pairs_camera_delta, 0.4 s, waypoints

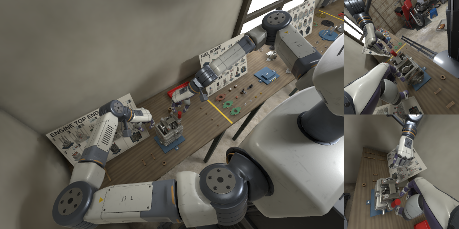R 38 -20 837, 0 65 76, -100 0 1, 16, tips 15 25 124, 16 69 125, 6 44 74, -10 40 66, -22 39 59. L -126 63 816, 0 54 84, -89 39 -25, 13, tips 16 -26 124, 21 -67 126, 6 -43 74, -9 -40 66, -22 -40 60. Base. Camera 950, 0 -54 -84

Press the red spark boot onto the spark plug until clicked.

R: position x=+0 y=+5 z=+8 grip=+1 thumb thumb_x=+0 thumb_y=+0 thumb_z=+0 index index_x=+0 index_y=+0 index_z=+0 middle middle_x=+0 middle_y=+0 middle_z=+0 ring ring_x=+0 ring_y=+0 ring_z=+0 little little_x=+0 little_y=+0 little_z=+0 | L: position x=+0 y=+0 z=+0 grip=-1 thumb thumb_x=+0 thumb_y=+1 thumb_z=+0 index index_x=+0 index_y=+1 index_z=-1 middle middle_x=+0 middle_y=+0 middle_z=+0 ring ring_x=+0 ring_y=+0 ring_z=+0 little little_x=+0 little_y=+0 little_z=+0 | base forward=+0 left=+0 turn_left=+0.0
